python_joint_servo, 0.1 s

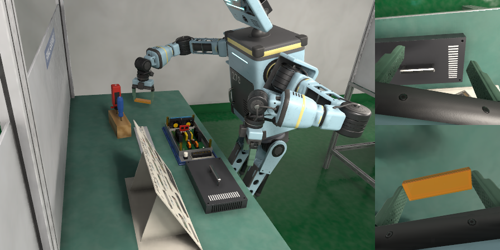R joints 90 54 -91 85 84 -78 -29, 508 -371 70, 0 0 -100, -87 50 0, 96. L joints 122 102 -107 133 88 -94 13, 263 451 185, 1 0 -100, 31 95 1, 96. Torso joints 499. Base. Camera 792 1314 806, -28 -84 -46, -96 29 6
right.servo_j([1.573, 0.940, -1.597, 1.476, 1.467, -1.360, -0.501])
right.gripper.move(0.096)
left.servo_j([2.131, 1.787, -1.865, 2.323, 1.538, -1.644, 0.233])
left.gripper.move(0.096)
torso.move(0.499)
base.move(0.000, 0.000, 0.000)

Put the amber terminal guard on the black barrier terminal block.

right.servo_j([1.589, 0.917, -1.595, 1.600, 1.463, -1.394, -0.408])
right.gripper.move(0.086)
left.servo_j([2.129, 1.786, -1.868, 2.321, 1.536, -1.642, 0.233])
